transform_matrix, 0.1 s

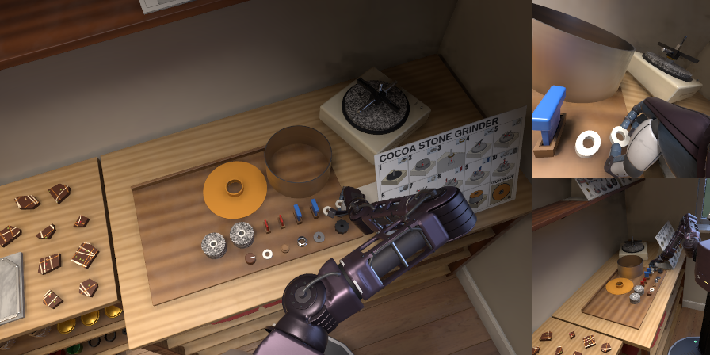R 135 -528 10, 30 6 -95, 26 -96 3, 14, tips 15 19 90, 15 55 91, 5 37 61, -8 34 54, -18 33 49. Base. Camera 22 -8 1156, 27 -39 -88, -89 -46 -7
matrix: 0.916 0.264 0.302 0.135 0.259 -0.964 0.057 -0.528 0.306 0.026 -0.952 0.010; gripper: 0.014; thumb: 0.015 0.019 0.090; index: 0.015 0.055 0.091; middle: 0.005 0.037 0.061; ring: -0.008 0.034 0.054; little: -0.018 0.033 0.049
base: 0.000 0.000 0.000

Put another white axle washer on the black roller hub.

matrix: 0.917 0.256 0.305 0.135 0.253 -0.966 0.048 -0.529 0.307 0.033 -0.951 0.010; gripper: 0.000; thumb: 0.014 0.027 0.088; index: 0.016 0.046 0.087; middle: 0.005 0.037 0.058; ring: -0.008 0.034 0.052; little: -0.017 0.034 0.047
